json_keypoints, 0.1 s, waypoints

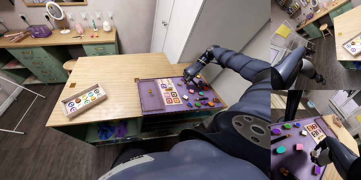R 408 -549 54, 1 0 -100, -9 100 0, 10, tips 15 29 124, 16 65 125, 7 43 66, -10 41 58, -21 40 53. L 381 420 309, 0 0 -100, -97 -26 0, 96, tips 15 12 123, 21 -106 124, 4 -106 125, -13 -107 122, -28 -104 102. Camera 120 -29 536, 58 -23 -78, -37 -93 0
{"right": {"points": [407.0, -549.1, 174.3, 408.9, -564.1, 54.3, 406.3, -534.2, 54.3], "thumb": [15.5, 29.1, 124.3], "index": [16.1, 64.9, 125.5], "middle": [6.8, 43.4, 65.9], "ring": [-9.6, 40.9, 58.1], "little": [-21.2, 40.2, 52.8]}, "left": {"points": [380.3, 420.3, 429.4, 324.8, 405.3, 309.2, 436.8, 435.4, 309.6], "thumb": [15.0, 12.0, 123.1], "index": [21.1, -105.7, 124.2], "middle": [4.0, -106.2, 125.3], "ring": [-12.6, -106.9, 121.5], "little": [-28.2, -104.4, 102.2]}}

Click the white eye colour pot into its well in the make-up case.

{"right": {"points": [404.5, -531.2, 191.2, 405.9, -541.1, 71.2, 404.1, -521.2, 71.2], "thumb": [16.3, 39.7, 121.7], "index": [17.0, 54.6, 122.7], "ring": [-9.7, 40.9, 57.9], "little": [-21.0, 40.5, 52.3]}, "left": {"points": [381.5, 420.0, 429.5, 325.2, 405.5, 309.6, 437.5, 434.7, 309.5]}}
